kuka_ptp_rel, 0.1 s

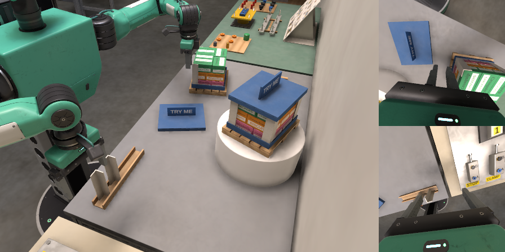R joints 115 54 -100 116 -73 93 -122, 501 -248 246, 0 0 -100, 4 -100 0, 103. L joints 89 93 -76 132 98 -99 61, 363 435 191, 1 1 -100, -37 93 1, 22. Torso joints 591. Base. Camera 935 -477 778, -40 64 -66, 85 53 0

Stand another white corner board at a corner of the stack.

R: PTP_REL {A1 0.49, A2 1.52, A3 -0.02, A4 -0.30, A5 0.04, A6 0.87, A7 -1.65}
L: PTP_REL {A1 -0.02, A2 -3.92, A3 0.35, A4 1.60, A5 0.30, A6 0.10, A7 4.87}
